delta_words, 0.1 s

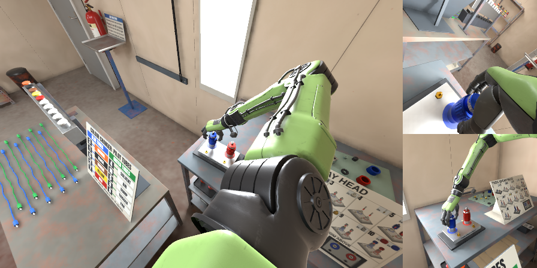R 60 646 516, 3 100 9, -95 0 31, 57, tips 14 10 124, 24 83 126, 6 83 125, -10 40 66. Base. Head -52 50. Camera 1586, 0 77 64, 100 0 0

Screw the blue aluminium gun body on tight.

R right 0 tipaway 0 open 1t500500500i500500500m500500500r500500500 B500500500
